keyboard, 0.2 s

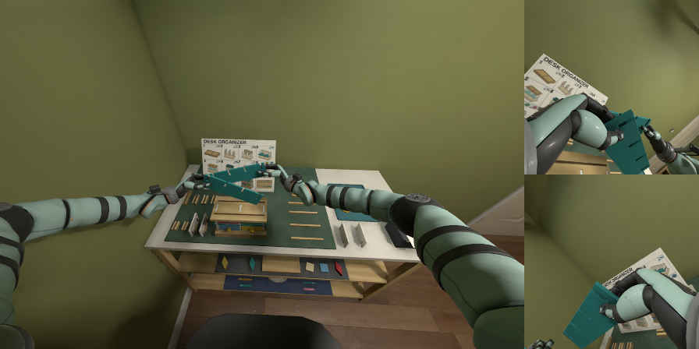R -8 444 505, -100 0 4, 4 0 100, 1, tips 14 32 104, 18 46 106, 3 46 105. L -188 444 440, 100 0 -4, -4 -1 -100, 1, tips 13 -32 104, 18 -45 105, 4 -46 105. Base. Camera 1593, 0 68 74, 100 0 0

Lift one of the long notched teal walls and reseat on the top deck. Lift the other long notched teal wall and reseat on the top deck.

R> r1 x1 L> r1 x1
